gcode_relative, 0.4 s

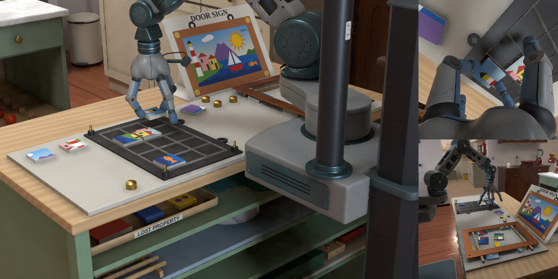R 611 105 861, 0 0 -100, 0 100 0, 51, tips 0 -35 157, 97 0 156, 0 35 157, -97 0 156. Base. Camera -838 1086 1493, 72 -58 -38, -64 -77 -2

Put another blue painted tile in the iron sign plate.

G91 G1 X0.5 Y-1.9 Z-7.1 A0.0 B0.0 C0.2 S35.9
